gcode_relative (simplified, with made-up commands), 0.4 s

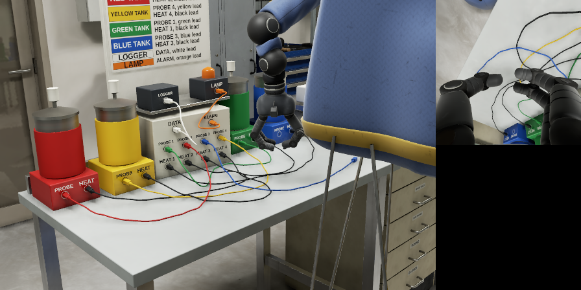R 525 -328 132, 2 -15 -99, 90 43 -4, 19, tips 0 -22 159, 15 20 160, -15 20 160. Base. Camera -270 896 575, 62 -73 -28, -77 -64 -3

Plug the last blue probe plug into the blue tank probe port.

G91 G1 X-20.5 Y-81.5 Z-1.9 A0.0 B-0.6 C-6.0 S19.4
